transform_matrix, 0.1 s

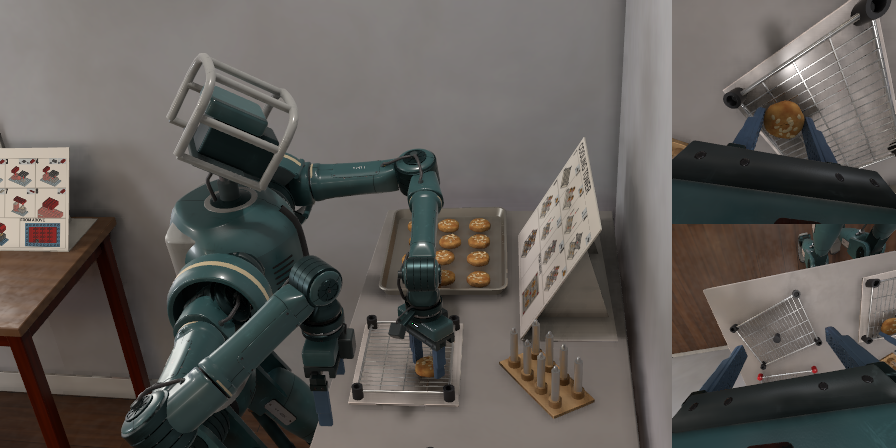R 266 -364 234, 0 0 -100, 0 100 0, 110. L 385 -59 45, 0 0 -100, -71 71 0, 52. Base. Camera 539 -1399 1127, -19 85 -49, 98 16 -11
right matrix: -1.000 0.001 0.000 0.266 0.001 1.000 0.000 -0.364 0.000 0.000 -1.000 0.234; gripper: 0.110
left matrix: -0.708 -0.707 -0.001 0.385 -0.707 0.708 -0.002 -0.059 0.002 -0.001 -1.000 0.045; gripper: 0.052
base: 0.000 0.000 0.000

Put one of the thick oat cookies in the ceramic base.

left matrix: -0.708 -0.707 0.000 0.385 -0.707 0.708 -0.002 -0.059 0.002 -0.001 -1.000 0.042; gripper: 0.051
